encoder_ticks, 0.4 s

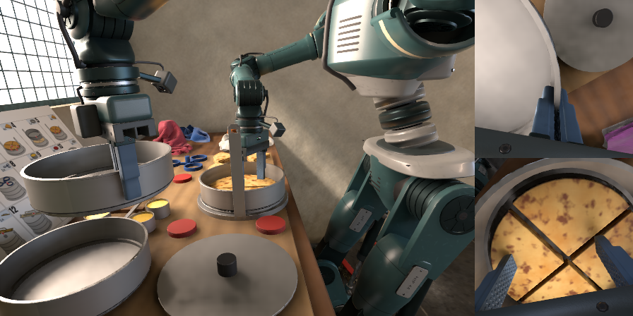R joints 76 11 -101 103 -109 78 -53, 344 37 62, 3 4 -100, 51 86 5, 91. L joints 106 56 -117 89 100 -76 74, 499 347 175, 0 0 -100, -70 71 0, 3. Torso joints 432. Base. Camera 333 678 306, 6 -96 -28, -100 -5 -6
2910,2169,895,3223,809,2931,1440,91,3254,2680,713,3055,3183,1179,2891,3,432,0,0,2048

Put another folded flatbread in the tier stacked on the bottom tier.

2978,2192,962,3209,897,2981,1398,100,3255,2683,714,3058,3183,1182,2890,0,432,0,0,2048
